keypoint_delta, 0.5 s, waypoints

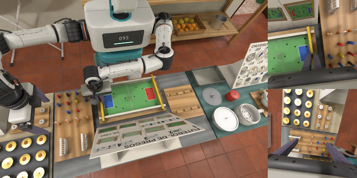R -322 589 164, 0 100 0, -23 0 97, 128. L -122 718 289, 1 100 0, -97 1 -23, 9. Base. Camera 747, 7 89 46, 100 -8 0

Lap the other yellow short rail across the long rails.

L500507500509500502491500498
